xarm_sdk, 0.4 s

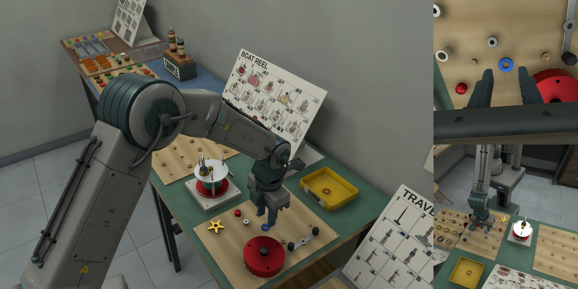R 542 257 45, -1 0 -100, 21 -98 0, 33. Camera 266 -257 731, 23 76 -61, 94 -33 -5
arm.set_servo_cartesian([541.7, 257.0, 45.0, 180.0, 0.6, 12.2])
arm.set_gripper_position(254)

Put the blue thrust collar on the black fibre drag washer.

arm.set_servo_cartesian([541.4, 256.9, 40.6, 180.0, 0.4, 12.1])
